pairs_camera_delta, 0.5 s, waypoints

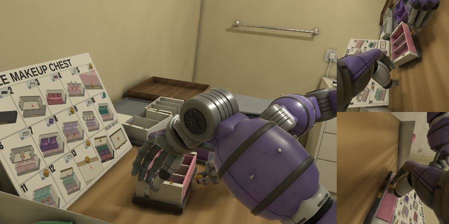R 80 151 773, -85 42 31, -19 30 -93, 2, tips 15 34 124, 16 58 125, 6 45 62, -10 43 56. L -38 138 648, -50 84 22, 15 33 -93, 36, tips 15 -21 124, 21 -73 125, 4 -72 125, -13 -72 121. Base. Camera 426, 9 -94 -32

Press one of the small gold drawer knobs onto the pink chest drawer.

R: position x=-7 y=-2 z=+0 rotation rx=+0.1 ry=-1.4 rz=-1.0 grip=-2 thumb thumb_x=+1 thumb_y=+14 thumb_z=-4 index index_x=+2 index_y=-14 index_z=-5 middle middle_x=+0 middle_y=+0 middle_z=+0 ring ring_x=+0 ring_y=+0 ring_z=+0 | L: position x=+0 y=+0 z=+0 grip=+1 thumb thumb_x=+0 thumb_y=+1 thumb_z=+0 index index_x=+0 index_y=+0 index_z=+0 middle middle_x=+0 middle_y=+0 middle_z=+0 ring ring_x=+0 ring_y=+0 ring_z=+0 | base forward=+0 left=+0 turn_left=+0.0
